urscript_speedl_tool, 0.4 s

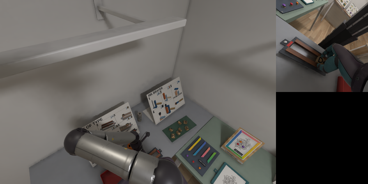R 52 931 280, 0 100 1, 61 1 -79, 15, tips 15 27 124, 15 67 125, 7 45 63, -10 43 56, -22 42 51. Base. Camera 968, 0 69 73, 100 0 0

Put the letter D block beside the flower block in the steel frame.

speedl(in_tool([0.000, 0.000, 0.000, 0.00, 0.00, 0.00]), a=5)
rq_move(193)
set_thumb([0.000, -0.011, 0.000])
set_index([-0.001, 0.017, 0.000])
set_middle([0.000, -0.003, 0.018])
set_ring([0.001, -0.004, 0.019])
set_little([0.001, -0.006, 0.016])
set_base([0.000, 0.000, 0.000])
